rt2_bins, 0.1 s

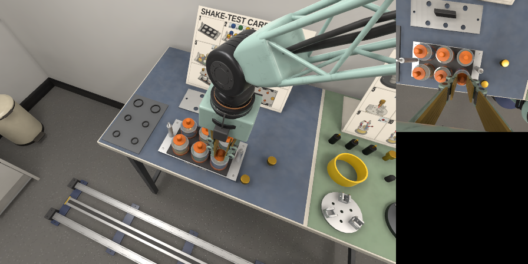R 758 -313 98, 0 0 -100, -100 0 0, 30. Base. Camera 713 -27 680, 20 -47 -86, -92 -39 0

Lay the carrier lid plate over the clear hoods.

0 128 128 129 128 128 128 212 128 128 128
